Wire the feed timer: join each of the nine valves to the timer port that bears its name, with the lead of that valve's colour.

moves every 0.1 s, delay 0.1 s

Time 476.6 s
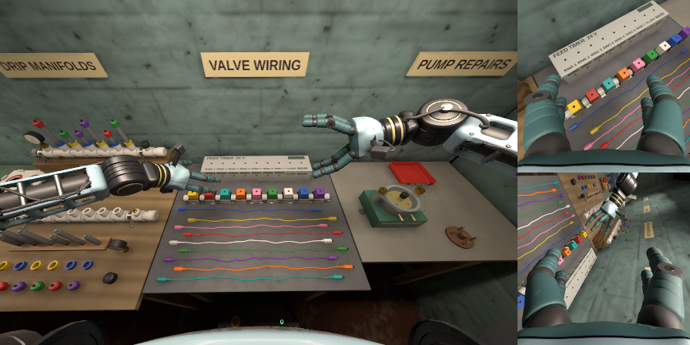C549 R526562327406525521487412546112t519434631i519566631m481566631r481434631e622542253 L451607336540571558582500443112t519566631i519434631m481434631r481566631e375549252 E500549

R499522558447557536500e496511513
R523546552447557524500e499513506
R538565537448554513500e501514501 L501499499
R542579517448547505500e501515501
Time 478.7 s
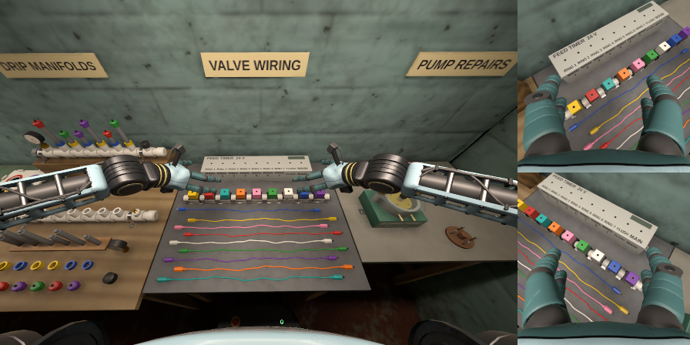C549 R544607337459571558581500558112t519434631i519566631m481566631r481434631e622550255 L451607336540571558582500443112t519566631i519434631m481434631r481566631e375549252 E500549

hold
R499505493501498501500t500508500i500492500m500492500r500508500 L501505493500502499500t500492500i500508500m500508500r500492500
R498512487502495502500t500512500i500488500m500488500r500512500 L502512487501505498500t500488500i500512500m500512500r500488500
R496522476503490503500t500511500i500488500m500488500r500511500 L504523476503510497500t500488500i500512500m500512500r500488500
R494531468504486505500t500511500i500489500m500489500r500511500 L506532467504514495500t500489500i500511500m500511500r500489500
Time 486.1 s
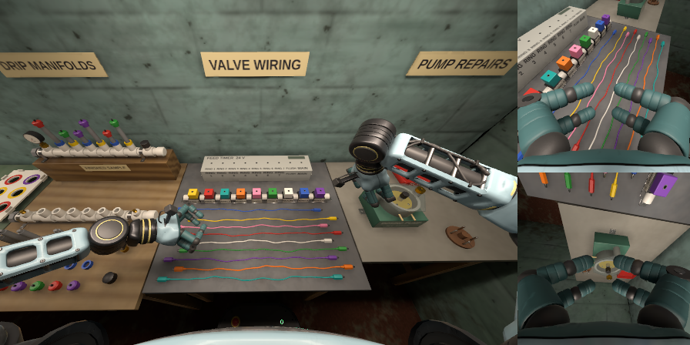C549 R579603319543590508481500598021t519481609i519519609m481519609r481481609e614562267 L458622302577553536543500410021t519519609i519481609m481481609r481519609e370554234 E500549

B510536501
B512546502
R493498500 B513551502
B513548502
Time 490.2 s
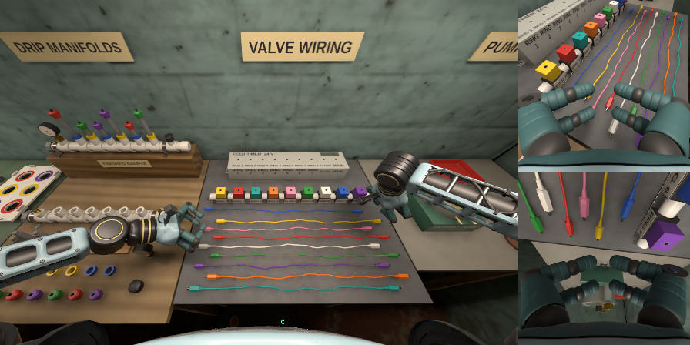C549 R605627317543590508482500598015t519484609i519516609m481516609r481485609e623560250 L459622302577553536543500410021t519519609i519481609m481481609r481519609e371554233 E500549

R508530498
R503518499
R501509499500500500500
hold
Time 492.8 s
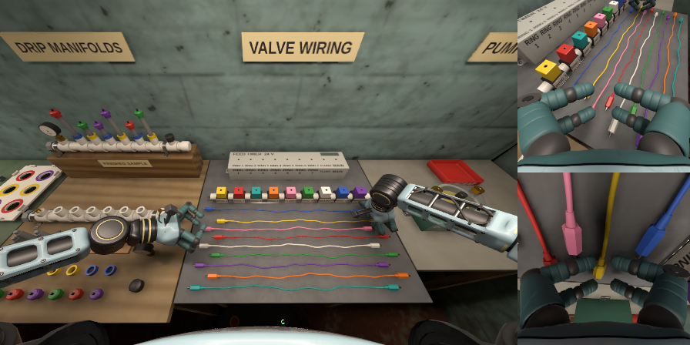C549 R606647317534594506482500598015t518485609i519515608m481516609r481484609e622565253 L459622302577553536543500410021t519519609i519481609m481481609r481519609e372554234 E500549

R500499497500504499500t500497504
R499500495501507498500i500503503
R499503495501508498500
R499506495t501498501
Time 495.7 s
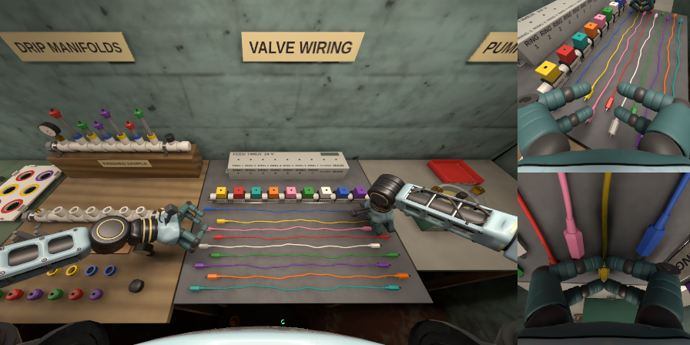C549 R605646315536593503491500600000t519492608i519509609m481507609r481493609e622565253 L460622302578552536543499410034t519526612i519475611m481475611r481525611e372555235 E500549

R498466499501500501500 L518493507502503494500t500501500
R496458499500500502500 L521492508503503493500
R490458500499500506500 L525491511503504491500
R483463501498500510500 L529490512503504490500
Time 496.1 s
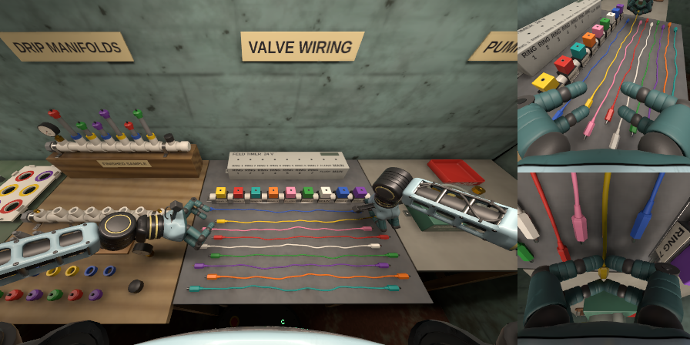C549 R604636315534594504491500600000t519492608i519509609m481506609r481494609e623562250 L466620305582546535540499408038t519527612i519473612m481473612r481527612e372559240 E500549

R474472502498499516500 L531490514504504490500
R467479502497499520500 L533489514504504489500e510528520
R462484503497499523500 L533489514504504489500e512532518
R459487503497499525500 L533489514504504489500e514535516
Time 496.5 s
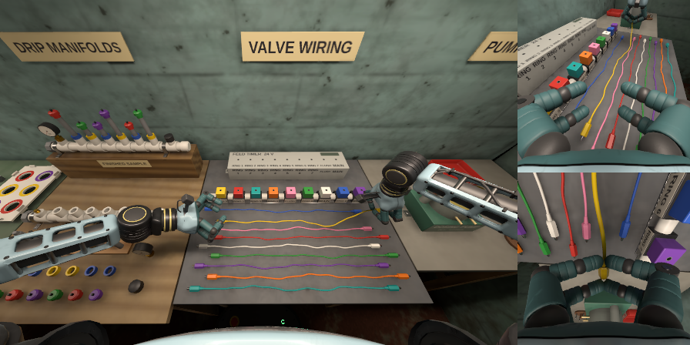C549 R596627316518598501490500599000t519492608i519509609m481506609r481494609e623560250 L476617309588535532535498406038t519527612i519473612m481473612r481527612e375567246 E500549

R458489503497499526500 L532489514504504489500e516535515
R457489503497499527500 L532488513504504489500e518536514
R457489503496499527500 L532489514504504489500e520536513
R458489503496499526500 L532489514504504489500e523537513
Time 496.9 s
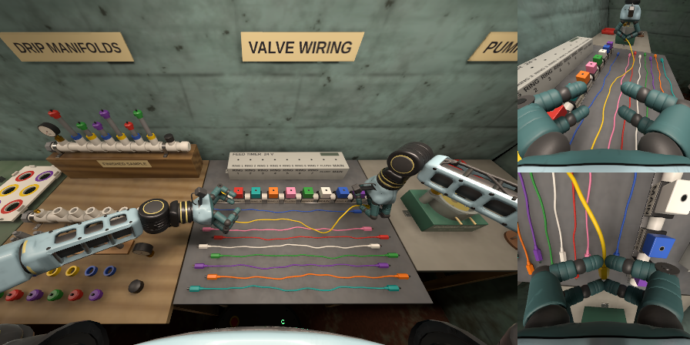C549 R582624317490599498488501599000t519492608i519509609m481506609r481494609e623560251 L486613314593523528530498405038t519527612i519473612m481473612r481527612e381578251 E500549

R458489503496499526500 L532489514504504489500e526537512
R457490503497499526500 L532489513504504490500e528536511
R457490503497499527500 L531490512503504491500e529534510
R458490503497499527500 L529491511503503492500e530531509
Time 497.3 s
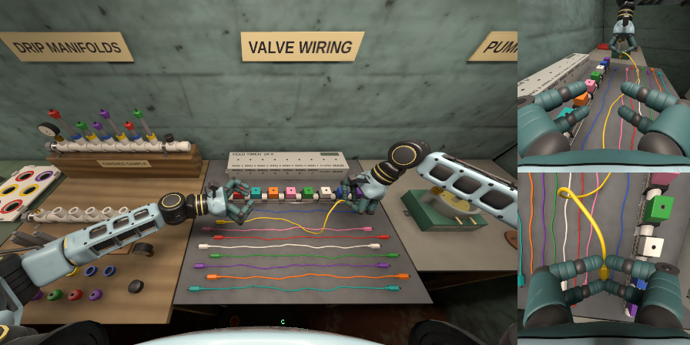C549 R567620318463593493487502599000t519492608i519509609m481506609r481494609e622562253 L497609318596510524525499403038t519527612i519473612m481473612r481527612e389590255 E500549

R457490503497499526500 L527493509502502493500e529527508
R457490503497499526500 L526494507502502494500
R457490503497499526500 L524496505502501495500
R457491503496499526500 L522497503
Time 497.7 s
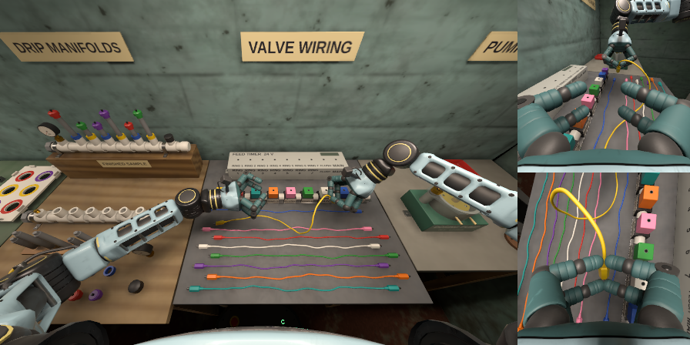C549 R553616319438578489485501599000t519492608i519509609m481506609r481494609e619566256 L506607321598502521521500402038t519527612i519473612m481473612r481527612e398597258 E500549

R457491503496499526500 L519498501
R457491503497499526500 L516498500
R459491503497500525500e487519513 L513499499
R461491502497500523500 L511499499
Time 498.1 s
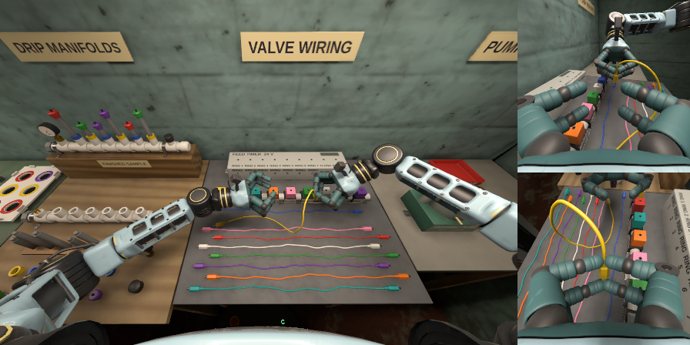C549 R539613320419557485483501599000t519492608i519509609m481506609r481494609e616572260 L512606322598500521521500402038t519527612i519473612m481473612r481527612e402599260 E500549

R468493501498500519500 L508500498
R476495501498500515500 L506499498
R486497500499500509500
hold
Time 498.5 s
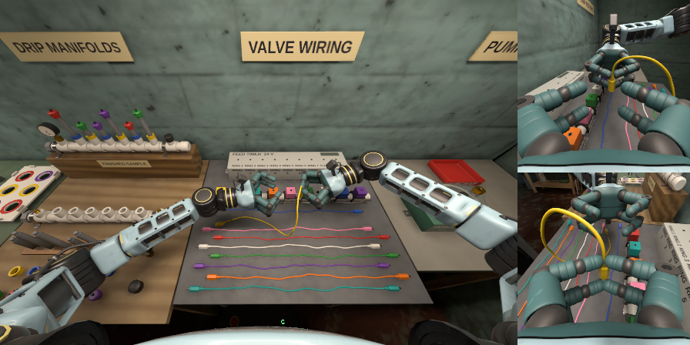C549 R529611321409538484482500598000t519492608i519509609m481506609r481494609e613576263 L515606322598500521521500402038t519527612i519473612m481473612r481527612e403599261 E500549

R497499499
hold
hold
hold
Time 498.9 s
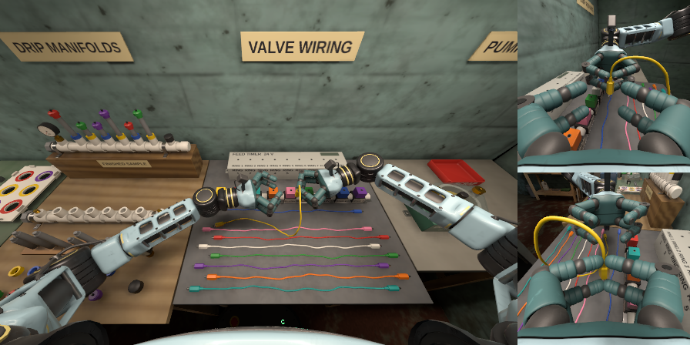C549 R528610321408536484482500598000t519492608i519509609m481506609r481494609e612577263 L516606322598500521521500402038t519527612i519473612m481473612r481527612e403599261 E500549

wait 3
R499499498
hold
hold
R499500499
hold
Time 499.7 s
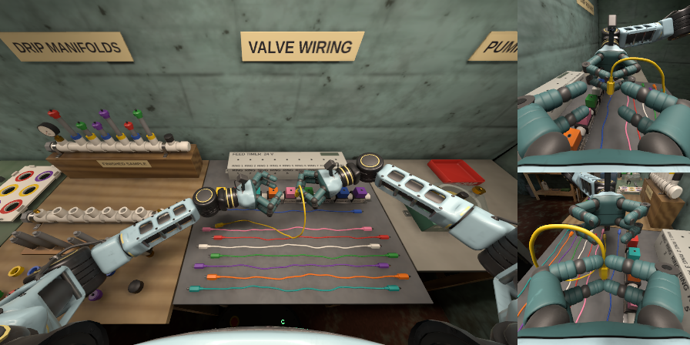C549 R528611321408536484483500598000t519492608i519509609m481506609r481494609e612577263 L516606322598500521521500402038t519527612i519473612m481473612r481527612e403599261 E500549

hold
L505504499500501500500t500492497i500508497m500508497r500492497
L510509499t500494497i500509496m500509496r500491496
L519516499500501499500t500499498i500502498m500502498r500498498
L526521499500502499500t500497499i500503499m500503499r500497499
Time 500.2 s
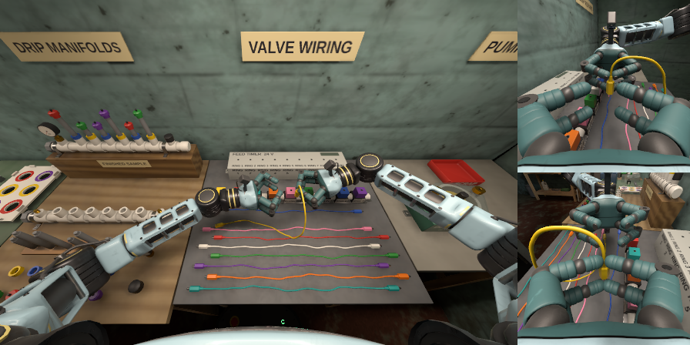C549 R528611321408536484483500598000t519492608i519509609m481506609r481494609e612577263 L518608322598500520520500402026t519522609i519479609m481479609r481521609e406601262 E500549

L529523498t500492495i500511494m500511494r500489494
L529521498t500496500i500503500m500503500r500497500
L525515498t500495498i500509496m500509496r500491496
L521510498t500502502i500496503m500496503r500504503e518505506
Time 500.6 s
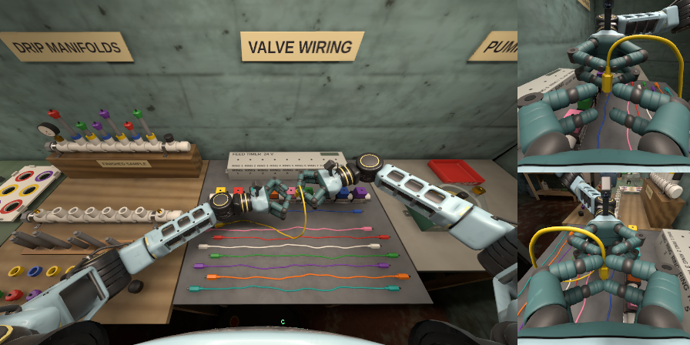C549 R528611321408536484482500598000t519492608i519509609m481506609r481494609e612577263 L528615322598499519519500402016t519517608i519485607m481485607r481515607e415606262 E500549

L515506499e513502506
L510503499
hold
hold
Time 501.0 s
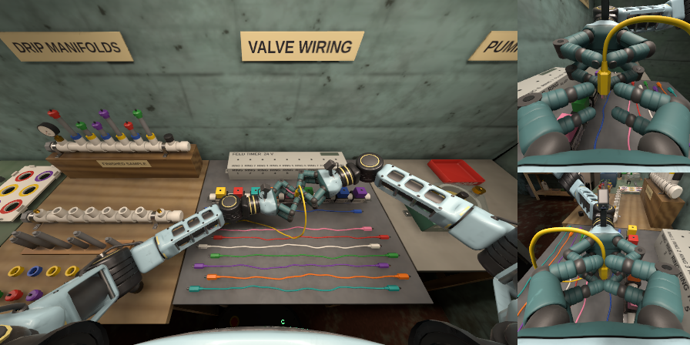C549 R528611321408536484482500598000t519492608i519509609m481506609r481494609e612577263 L532617322598499519519500402021t519519609i519481609m481481609r481519609e419607264 E500549

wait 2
Lt500495500i500505500m500505500r500495500
hold
Li500505500m500505500r500495500
Lt500495500i500505500m500505500r500495500
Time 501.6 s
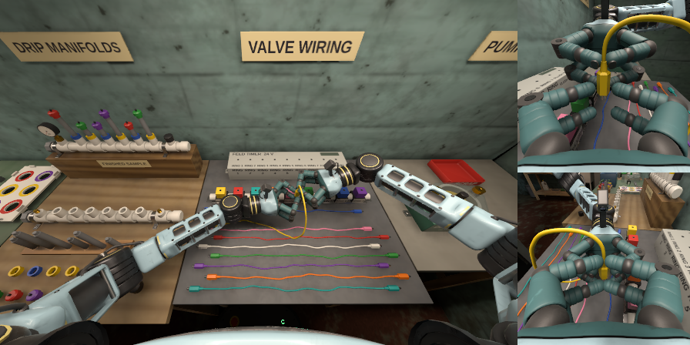C549 R528611321408536484482500598000t519492608i519509609m481506609r481494609e612577263 L532617322598499519519500402014t519515609i519485609m481485609r481515609e419607264 E500549

Lt500495500i500505500m500505500r500495500
Lt500501500i500500499m500505500r500495500
Lt500502500i500500499m500505500r500495500
Lm500505500r500495500
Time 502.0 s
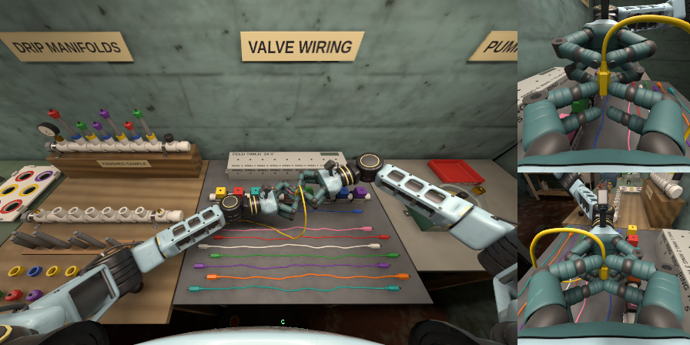C549 R528611321408536484482500598000t519492608i519509609m481506609r481494609e612577263 L532617322598499519519500402011t519513609i519486610m481490609r481510609e419607264 E500549

Lm500505500r500495500
Lt500497498i500505497m500503497r500497497
hold
Lt500496499m500503497r500497497
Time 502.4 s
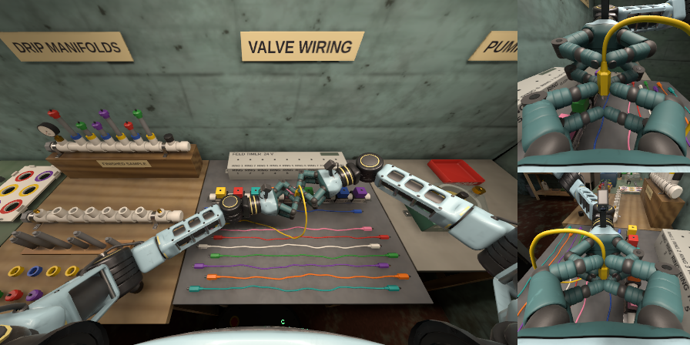C549 R528611321408536484482500598000t519492608i519509609m481506609r481494609e612577263 L532617322598499519519500402010t519513609i519487608m481493609r481507609e419607264 E500549

Lt500497499
Li500503499
Li500504499
hold
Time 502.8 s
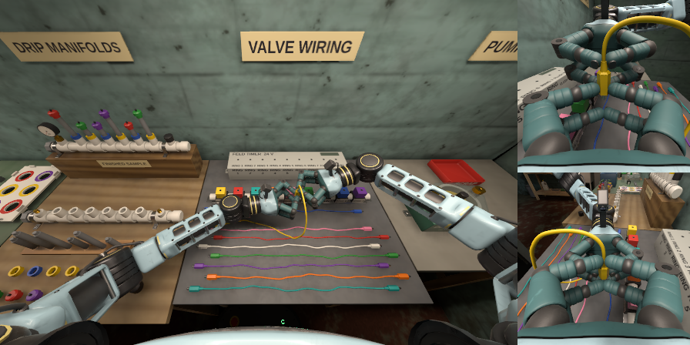C549 R528611321408536484482500598000t519492608i519509609m481506609r481494609e612577263 L532617322598499519519500402008t519512609i519488608m481494608r481506608e419607264 E500549

Li500504498
Rt500499500i500500499m500500499r500500499
Rt500494500i500506500m500508500r500492500
Rt500490500i500510500m500512500r500488500
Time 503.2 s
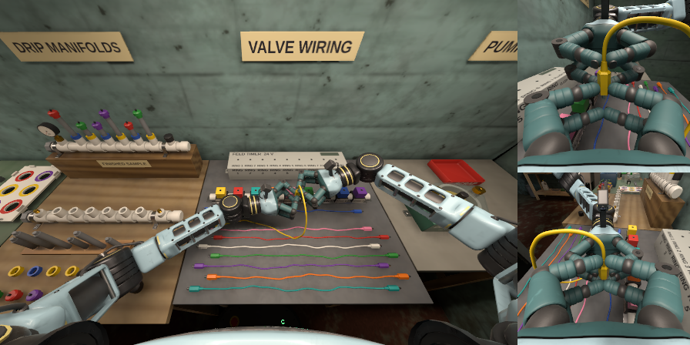C549 R528611321408536484482500598003t519491609i519510609m481507609r481493609e612577263 L532617322598499519519500402007t519512609i519488609m481494608r481506608e419607264 E500549

Rt500490500m500512500r500488500
R499499499 Lt500498499m500503498r500497498
Rm500504500r500496500 Li500503499m500504498r500496498
Lt500497498i500504498m500505497r500495497
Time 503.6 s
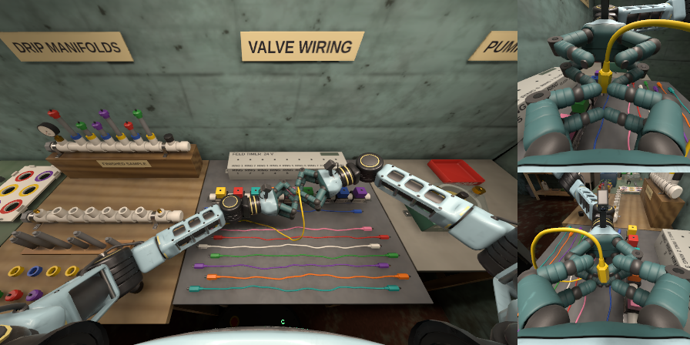C549 R528610321408536484482500598022t519481609i519519609m481519609r481481609e612577263 L532617322598499519519500402005t519511608i519490608m481494608r481506608e419607264 E500549

hold
Lt500496498i500505497m500506496r500494496
Li500506497
Lt500495497i500506496m500507495r500493495
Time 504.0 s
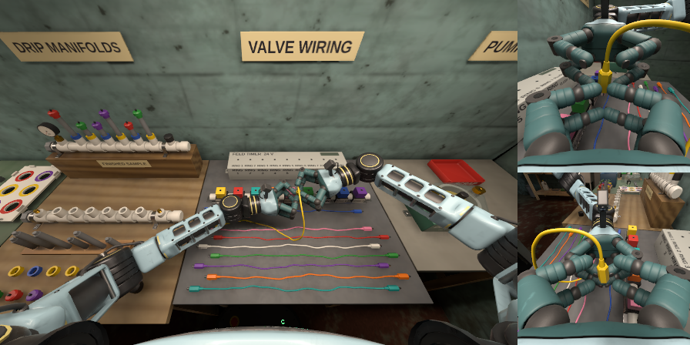C549 R528610321408536484482500598022t519481609i519519609m481519609r481481609e612577263 L532617322598499519519500402004t519511608i519490608m481494608r481506608e419607264 E500549

Li500507496
Lt500494496i500508495m500508494r500492494
Lm500509494r500491494
R499499499500500499500 Lt500493495i500509493m500509493r500491493
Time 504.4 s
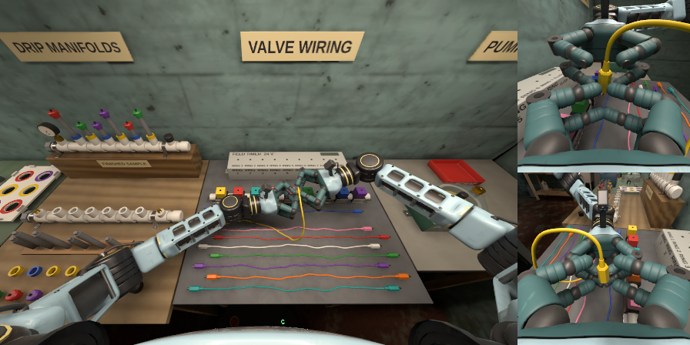C549 R528610321408536484482500598022t519481609i519519609m481519609r481481609e612577263 L532617322598499519519500402004t519511608i519490608m481495608r481505608e419607264 E500549

R499499498500501497500
R500499498500504492500 Li500510493m500510492r500490492
R501499498499507487500
R502499498499509483500 Lt500492494i500511492m500511491r500489491
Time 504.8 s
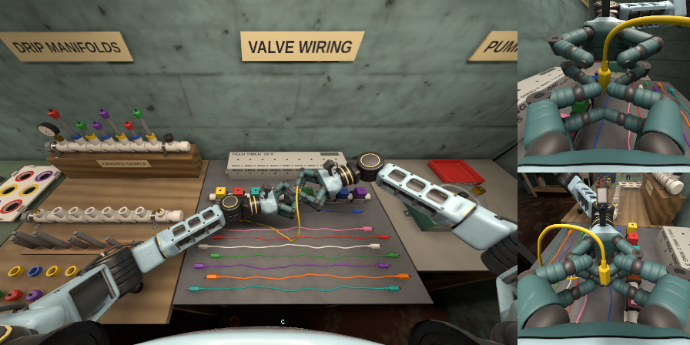C549 R528611321410542487486502599022t519481609i519519609m481519609r481481609e614575262 L532617322598499519519500402003t519510608i519491608m481495608r481505608e419607264 E500549

R502499498498510480500
R502499498499510478500 Li500512491m500512490r500488490
R502499498499511478500
R502499498499511478500 Lt500491493i500513490m500513489r500487489
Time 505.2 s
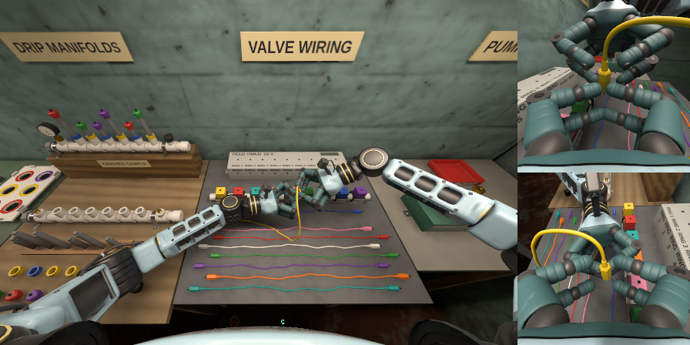C549 R529611321421562495498505600022t519481609i519519609m481519609r481481609e616569261 L532617322598499519519500402003t519510608i519491608m481495608r481505608e419607264 E500549

R503499498498511478500
R502499498498511478500 Lt500490492i500514489m500514488r500486488
R502499498498511477500
R502499498499511477500e494488515 Lt500489491i500515488m500515487r500485487
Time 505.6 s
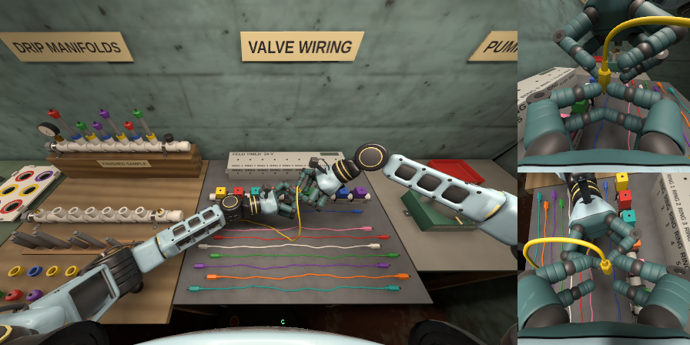C549 R530612320439579502511506599022t519481609i519519609m481519609r481481609e616566263 L532617322598499519519500402003t519510608i519491608m481495608r481505608e419607264 E500549

R502500498499511477500
R502501498499511478500 Li500516487m500516486r500484486
R502503498499511478500 Lt500488490i500517485m500516485r500484485
R501503498499510481500
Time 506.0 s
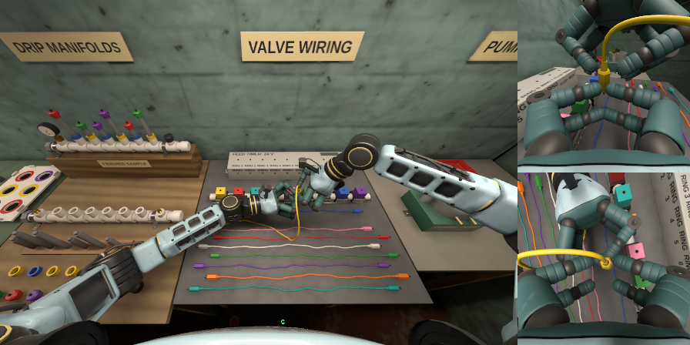C549 R532612320460592507524503597022t519481609i519519609m481519609r481481609e613563269 L532617322598499519519500402003t519510608i519490609m481495608r481505608e419607264 E500549

R501502499499508485500 Li500518483m500517484r500483484
R500501499500505490500 Li500519482m500517483r500483483
R500500499
Lt500488490i500520480m500518482r500482482
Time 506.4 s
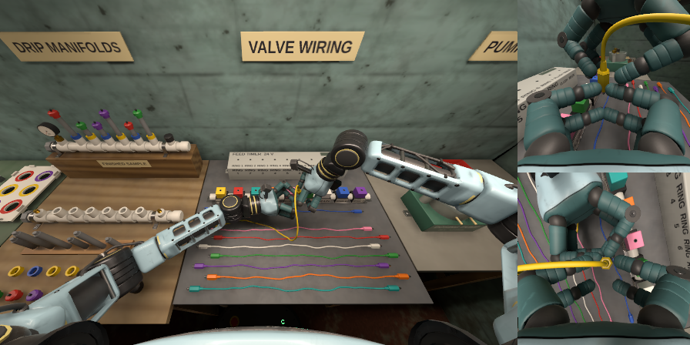C549 R532613320474596509531500595022t519481609i519519609m481519609r481481609e610562273 L532617322598499519519500402003t519509608i519490609m481495608r481505608e419607264 E500549

hold
Lt500487489i500521479m500519481r500481481
hold
R499499498500503500500 Li500521477m500519479r500481479
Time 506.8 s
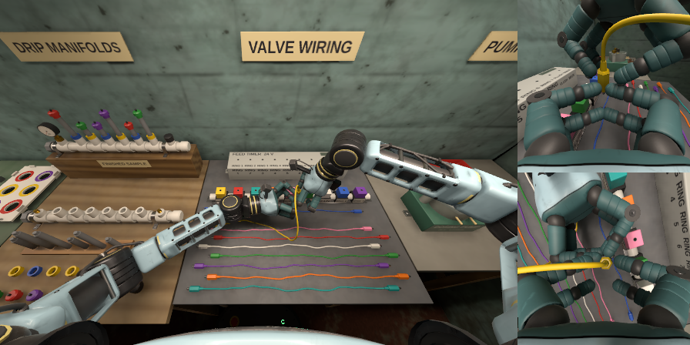C549 R532613320474596509531500595022t519481609i519519609m481519609r481481609e610562273 L532617322598499519519500402003t519509608i519490609m481495608r481505608e419607264 E500549

R499499498500508500500
R499499497501514499500 Lt500486488i500522475m500520478r500480478
R499499497501519498500
R498499497501522498500 Lt500486487i500523474m500521477r500479477
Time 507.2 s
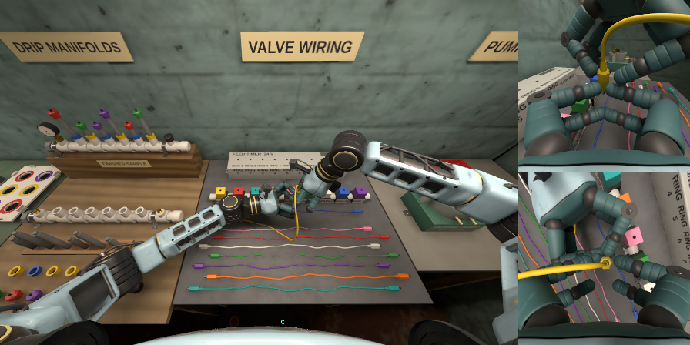C549 R532613320477596512543499590022t519481609i519519609m481519609r481481609e610562273 L532617322598499519519500402003t519509608i519490609m481495608r481504608e419607264 E500549

R498499497501523498500
R498499497501522498500 Lt500485487i500523472m500521476r500479476
R498500497501521498500
R499500498501516498500 Li500524470m500522474r500478474
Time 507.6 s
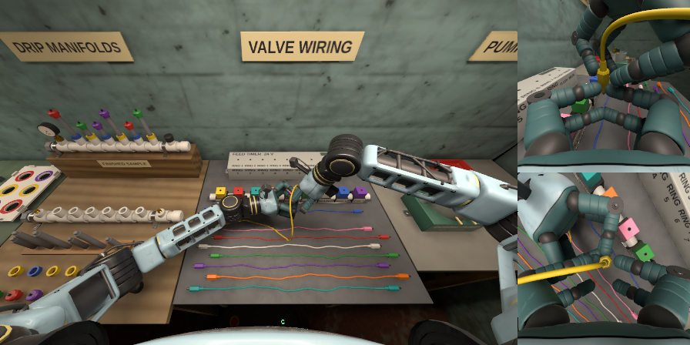C549 R532613319482597518564497577022t519481609i519519609m481519609r481481609e609563274 L532617322598499519519500402003t519509607i519490609m481496608r481504608e419607264 E500549

hold
hold
R499499499
hold
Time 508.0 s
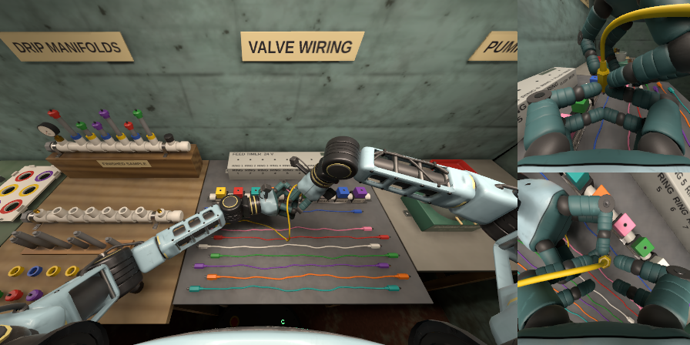C549 R532613319485597520570496571022t519481609i519519609m481519609r481481609e609563274 L532617322598499519519500402003t519509607i519490609m481496608r481504608e419607264 E500549

hold
Li500524469
Rt500504500i500495500m500495500r500505500
hold
Rt500504500i500495500
Rt500505500i500495500m500495500r500505500
Ri500501500m500495500r500505500
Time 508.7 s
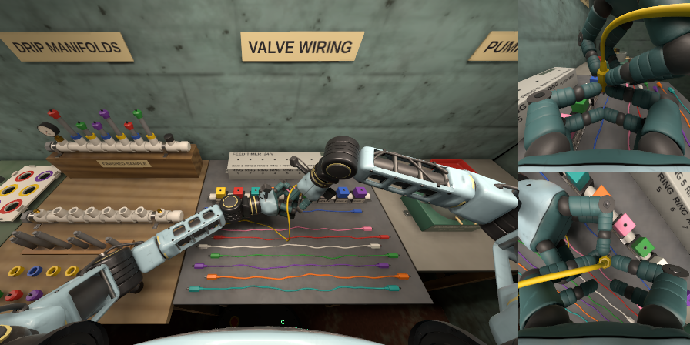C549 R532613319485597520570496571014t519485609i519515609m481515609r481485609e609563274 L532617322598499519519500402003t519509607i519490609m481496608r481504608e419607264 E500549

Rt500504500m500495500r500505500
Rt500499500m500495500r500505500
Rm500495500r500505500
Rm500495500r500505500 Li500524468
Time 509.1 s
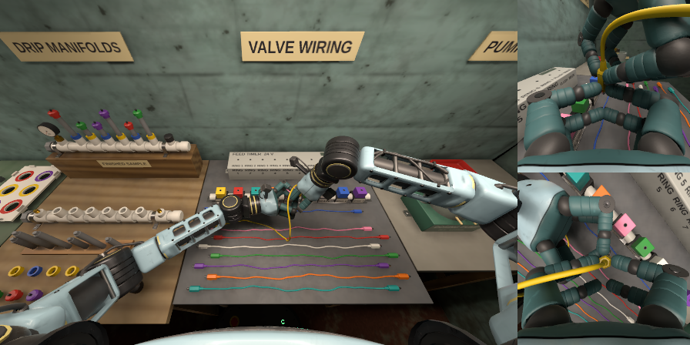C549 R532613319485597520570496571013t519487609i519516609m481509609r481491609e609563274 L532617322598499519519500402003t519509607i519490609m481496608r481504608e419607264 E500549

Rm500495500r500505500
Rm500495500r500505500
Rm500495500r500505500
Rm500494499r500506499
Rt500505497i500492495m500492493r500508493
Rt500512491i500482486m500482481r500518481
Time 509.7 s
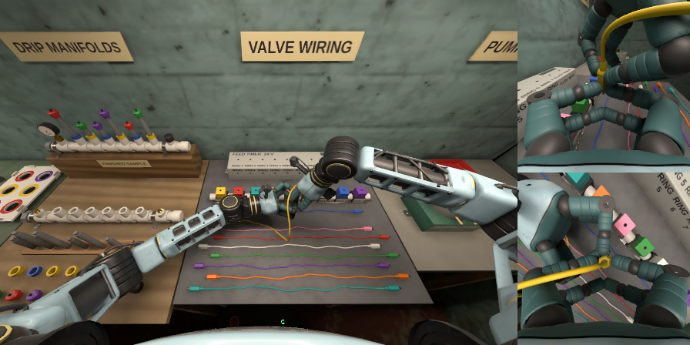C549 R532613319485597520570496571012t519487608i519515609m481506612r481494612e609563274 L532617322598499519519500402003t519509607i519490609m481496608r481504608e419607264 E500549

Rt500504501i500500501m500494497r500506497
Rt500504498i500491495m500488490r500512490 Lt500485488i500524467
Rt500510492i500482485m500479479r500521479
Rt499516484i500475473m500473466r500527466
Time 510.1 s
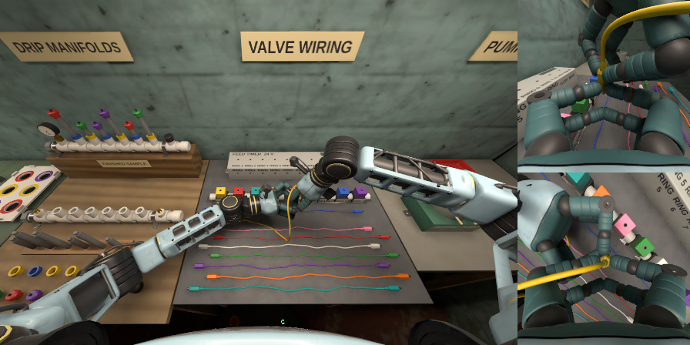C549 R532613319485597520570496571007t519490607i519513608m481505611r481495611e609563274 L532617322598499519519500402003t519509608i519490609m481496608r481504608e419607264 E500549

hold
Rt500514487i500477475
Rt500513490i500478477m500475470r500525470
Rt500510492i500481482m500477475r500523475
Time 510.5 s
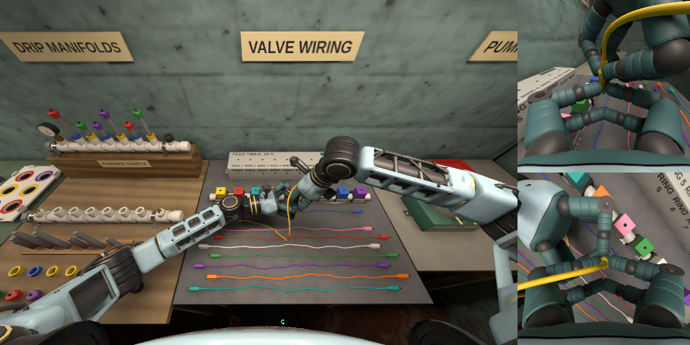C549 R532613319485597520570496571005t519491605i519512608m481504611r481496611e609563274 L532617322598499519519500402003t519510609i519491609m481496608r481504608e419607264 E500549

Rt500508495i500484486m500480480r500520480
Rt500506497i500487490m500483485r500517485
Rt500505497i500488491m500484486r500516486
Li500523471m500521475r500479475
Lt500492495i500514487m500512490r500488490
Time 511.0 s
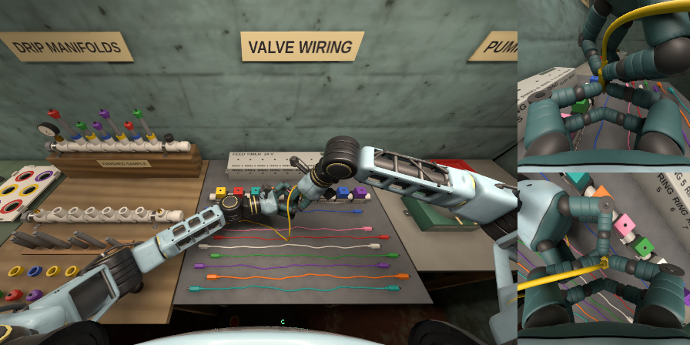C549 R532613319485597520570496571006t519490606i519512608m481505611r481495611e609563274 L532617322598499519519500402003t519510609i519491609m481496608r481504608e419607264 E500549

Lt500501500i500499500m500499500r500501500
Lt500503500i500497500m500498500r500502500
Lt500505500i500495500m500496499r500504499
Lt500512500i500487500m500487499r500513499
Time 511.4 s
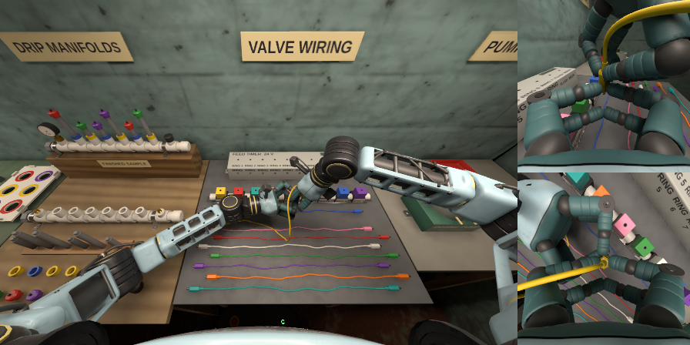C549 R532613319485597520570496571006t519490606i519512608m481505611r481495611e609563274 L532617322598499519519500402007t519512609i519489609m481493608r481507608e419607264 E500549

Lt500513501i500484501m500482501r500518501
Li500488501
hold
hold
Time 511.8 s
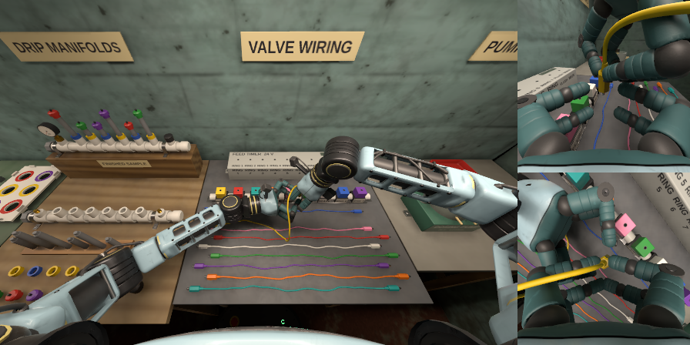C549 R532613319485597520570496571006t519490606i519512608m481505611r481495611e609563274 L532617322598499519519500402034t519525610i519475610m481476609r481523609e419607264 E500549

Lm500498501r500502501
L497499500
L493499501
L484497503
R499498499 L474493505
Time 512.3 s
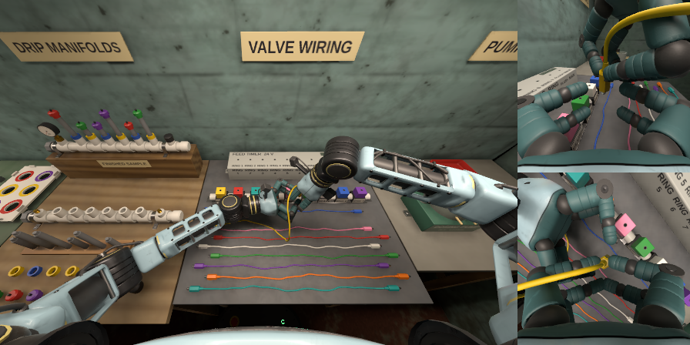C549 R532613319485597520570496571006t519490606i519512608m481505611r481495611e609563274 L531617322598500519519500402035t519525610i519474610m481475610r481525610e418606264 E500549

R498497500500501500500 L463486508
R495495501500502500500 L455479510
R489489504500505501500e491495511 L453476509500501503500e462476502
R481482509500508501500 L455477506500501508500
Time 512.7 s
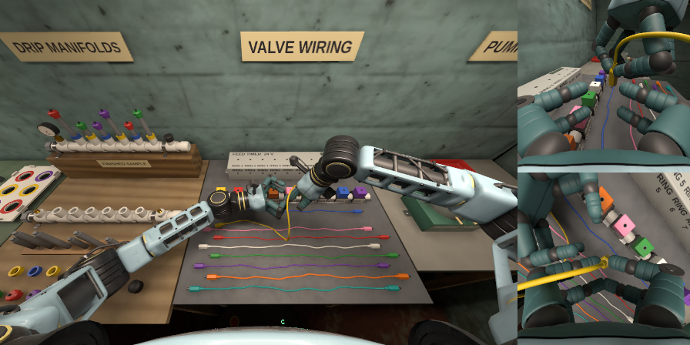C549 R531612320485597520571496570006t519490606i519512608m481505611r481495611e608562276 L519613325598500519519500402035t519525610i519474610m481474610r481525610e408602263 E500549

R471474514500512502500 L460482502499501513500
R461467519500515503500 L466488499499502518500
R458467525501517503500 L471493495498502521500
R459472530501517503500 L474496494498502523500
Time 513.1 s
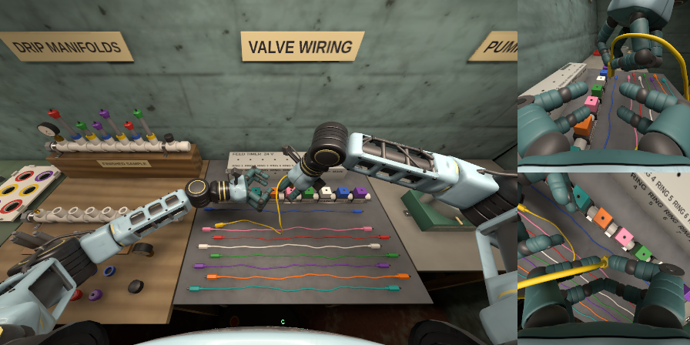C549 R522604325486597522580498560006t519490606i519512608m481505611r481495611e598560285 L507607326597515517517502402035t519525610i519474610m481474610r481525610e395588266 E500549

R466484538501515503500t500508495i500485488m500481482r500519482 L475497494498502524500
R474497545501513502500t500510493i500483485m500479478r500521478 L476498494498502525500
R482510551501511502500t500511491i500481482m500477475r500523475e465500516 L476498494498501525500e487452511
R488519556501510502500t500513489i500479478m500476471r500524471e467503513 L477498494497501525500
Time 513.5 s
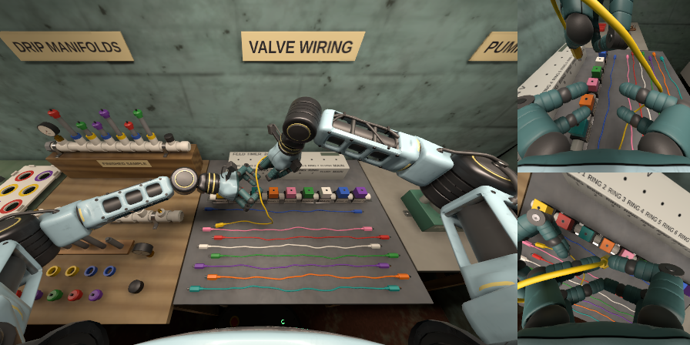C549 R511599337488596524589500546005t519491606i519512608m481505611r481495611e585559292 L499607324590540515515504401035t519525610i519474610m481474610r481525610e389572270 E500549

R491524558501509502500t500514488i500478476m500475468r500525468e464506512 L477498494497501526500
R493526559501509502500t500514487i500477474m500474466r500526466e461506511 L477498494497501526500
R493528554502508502500 L477498494498501526500
R495529547502507501500 L477499494498502525500
